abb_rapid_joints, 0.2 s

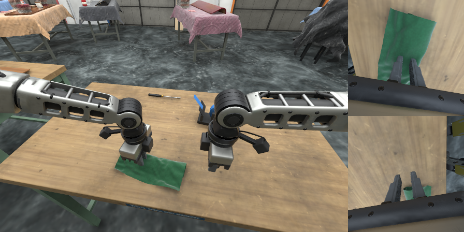R joints 83 36 -95 119 81 -85 1, 351 -98 931, 0 0 -100, -99 13 0, 21. L joints 94 34 -117 110 84 -66 -26, 386 125 878, 0 0 -100, 97 -23 0, 16. Torso joints 447. Base. Camera 123 4 1326, 73 3 -68, 5 -100 0
T_ROB_R: MoveAbsJ [83.3,36.0,-95.2,119.3,80.6,-84.7,1.3], vmax, fine, tool0;
T_ROB_R: g_MoveTo 21.5;
T_ROB_L: MoveAbsJ [93.5,34.3,-116.9,110.2,83.8,-65.5,-26.5], vmax, fine, tool0;
T_ROB_L: g_MoveTo 16.0;
Set_torso [446.8];
Set_base [0.0,0.0,0.0];

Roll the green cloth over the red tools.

T_ROB_R: MoveAbsJ [83.4,36.0,-95.2,119.2,80.6,-84.7,1.3], vmax, fine, tool0;
T_ROB_L: MoveAbsJ [93.3,33.8,-116.7,109.1,84.1,-65.6,-27.2], vmax, fine, tool0;
Set_base [-0.1,0.1,0.0];
